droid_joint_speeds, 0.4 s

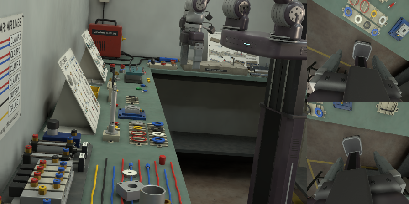R joints -6 6 23 130 0 20 6, 305 -165 318, 0 0 -100, 0 -100 0, 94. L joints -3 35 11 101 0 32 3, 460 165 286, 0 0 -100, 0 -100 0, 94. Torso joints 930. Base. Camera 1320 1776 543, -40 -89 -22, -92 39 9

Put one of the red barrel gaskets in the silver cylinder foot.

[0.01, -0.03, 0.01, 0.04, 0.01, -0.02, -0.02, 0.00, -0.01, -0.04, 0.01, 0.04, -0.01, -0.02, 0.02, 0.00, 0.000, 0.198, 0.087, -0.183]
